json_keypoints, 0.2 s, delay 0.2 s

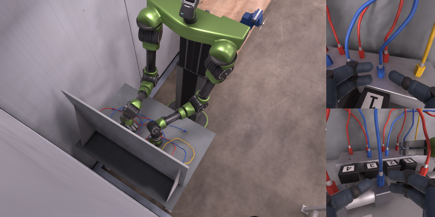R 540 -121 1108, 23 28 -93, -12 96 26, 25, tips 0 -21 130, 12 20 130, -12 20 131. L 541 25 968, 32 -27 -91, 12 96 -25, 25, tips 0 21 129, 12 -20 131, -12 -20 130. Base. Camera 880 404 2692, -34 -25 -91, -53 85 -3
{"right": {"points": [512.7, -154.9, 1219.5, 543.1, -142.8, 1101.9, 537.9, -100.1, 1113.4], "thumb": [0.0, -21.4, 129.6], "index": [11.5, 20.3, 130.5], "middle": [-11.5, 20.2, 130.8]}, "left": {"points": [503.3, 57.1, 1076.9, 543.8, 46.1, 962.3, 538.6, 3.2, 973.2], "thumb": [0.0, 21.3, 129.4], "index": [11.5, -20.3, 131.0], "middle": [-11.5, -20.3, 130.3]}, "base": [0.0, 0.0, 0.000]}

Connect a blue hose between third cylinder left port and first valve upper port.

{"right": {"points": [463.9, -229.9, 1245.4, 495.0, -192.7, 1133.4, 490.7, -153.5, 1154.1], "thumb": [0.0, -21.3, 129.6], "index": [11.5, 20.0, 130.4], "middle": [-11.5, 20.5, 130.9]}, "left": {"points": [469.9, 68.4, 1098.0, 512.6, 49.2, 985.4, 515.1, 8.2, 1002.0], "thumb": [0.0, 20.6, 129.3], "index": [11.5, -20.2, 131.2], "middle": [-11.5, -20.4, 130.3]}, "base": [0.1, 0.0, 0.000]}
